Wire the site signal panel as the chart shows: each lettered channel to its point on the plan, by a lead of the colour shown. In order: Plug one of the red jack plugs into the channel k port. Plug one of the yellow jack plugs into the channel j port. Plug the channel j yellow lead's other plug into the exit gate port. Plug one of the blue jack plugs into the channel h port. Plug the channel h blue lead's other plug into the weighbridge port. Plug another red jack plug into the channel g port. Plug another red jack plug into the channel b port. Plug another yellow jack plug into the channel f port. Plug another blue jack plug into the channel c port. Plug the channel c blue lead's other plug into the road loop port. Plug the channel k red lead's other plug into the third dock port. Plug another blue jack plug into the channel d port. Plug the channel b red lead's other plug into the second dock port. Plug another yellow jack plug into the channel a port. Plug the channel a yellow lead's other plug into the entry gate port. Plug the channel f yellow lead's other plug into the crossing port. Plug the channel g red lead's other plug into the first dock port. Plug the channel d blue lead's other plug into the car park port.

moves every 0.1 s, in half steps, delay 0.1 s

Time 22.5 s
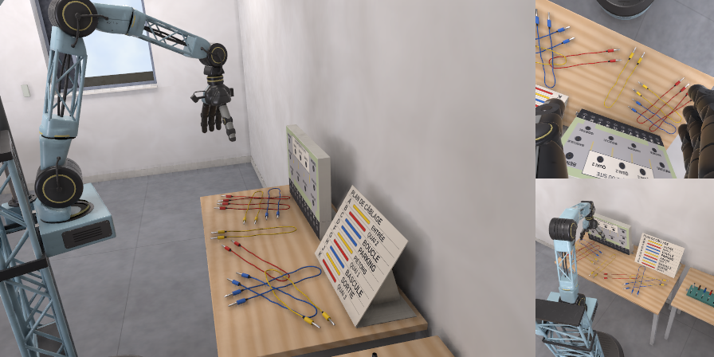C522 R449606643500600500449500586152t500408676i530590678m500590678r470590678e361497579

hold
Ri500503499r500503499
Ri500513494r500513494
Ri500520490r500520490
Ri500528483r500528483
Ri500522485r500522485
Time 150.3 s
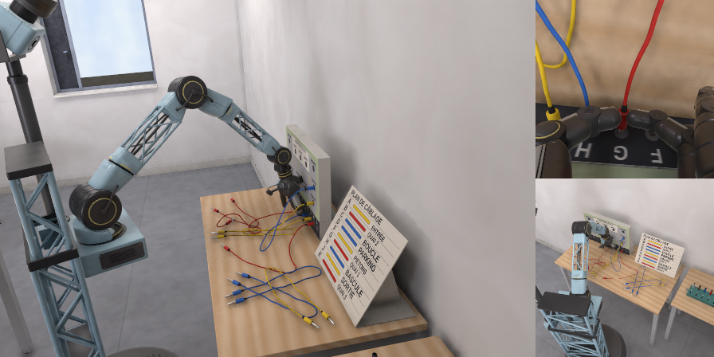C522 R518712678523597506474500596005t500484659i530602674m500512661r470594676e424568636

Rt500499500i500501500m500501500
R498500497
R496500498499500498500t500498500m500501500
R493500498496500498500m500501500
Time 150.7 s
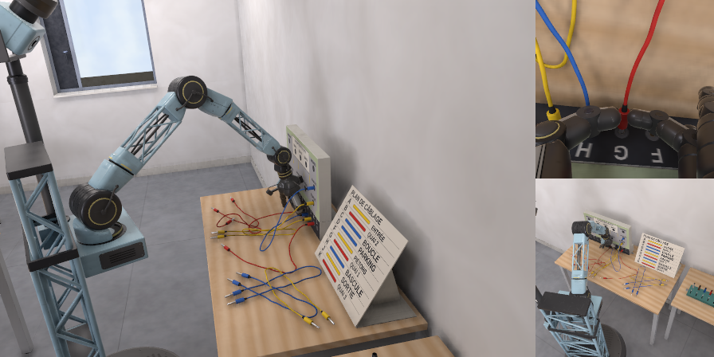C522 R518711678523597506474500596007t500483659i530602674m500513661r470594676e424567636

R490500497495500497500t500497500i500504497m500503499r500506497
R486500498492500496500t500503499i500520485m500498498r500530480
R486504498492500496500t500506499i500522483m500498499
R488508497492500496500m500499499
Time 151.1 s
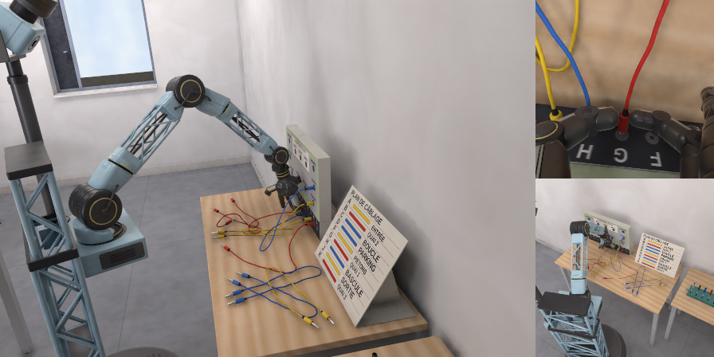C522 R516712677525597503474504596010t500481659i530607671m500515661r470603672e421567639

R493510498492500496500t500505500r500508494
R498508501493500495500t500503498i500501500m500493497r500500501
R502506503i500496503m500492497r500497503
R506502501i500494505r500493506
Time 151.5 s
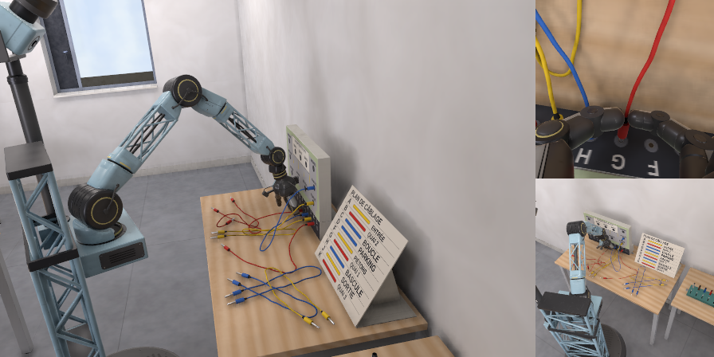C522 R515713677528596498474509596002t500488658i530624657m500513659r470625657e418568644

R512500503t500502498i500492506m500493497r500494505
R519500505t500503498r500493505
R527500505t500504498i500494504m500493497r500494504
R533500507i500495504m500492497r500495504
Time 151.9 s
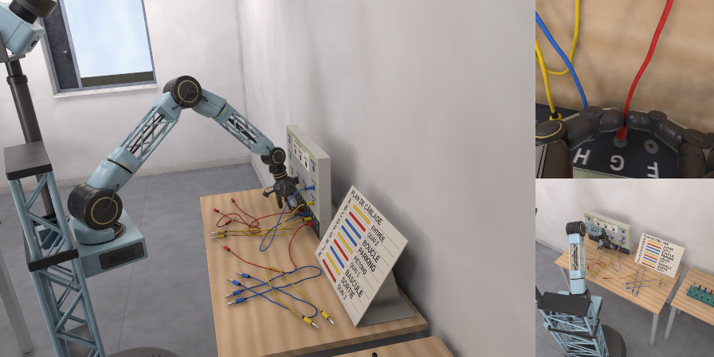C522 R515714677528596497474510596000t500487656i530616663m500510658r470617663e418569645

R535500508t500505498i500495504m500492496r500495503
R529500505r500496503
R525500503t500503499i500501499m500495498r500501499
R527500505t500498501i500509493m500501501r500510493
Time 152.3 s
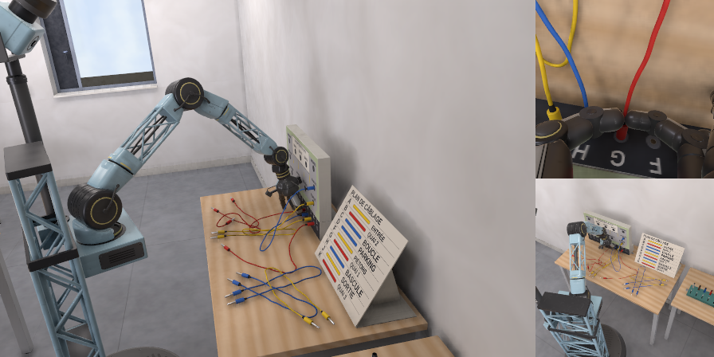C522 R518713678528596497474510596000t500487656i530611668m500510658r470610668e420571645

Rt500495502i500513490m500505502r500514489
Rm500505502
R527498505500498500500t500494503i500506495m500505502
R524498504m500502501
